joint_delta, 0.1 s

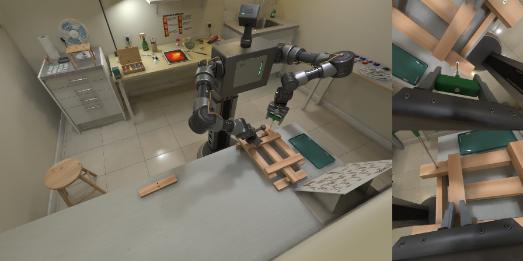R joints 86 33 -121 118 -22 -5 -112, 407 -53 105, -5 65 -76, 100 9 0, 12. L joints 104 8 -111 134 -67 -2 -35, 344 97 173, -1 1 -100, -92 -40 0, 75. Torso joints 786. Base. Camera 921 -689 975, -64 26 -73, 40 92 -2

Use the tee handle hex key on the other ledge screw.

R493494497491500497497500 L498508496495505499781490 T501 B500500500
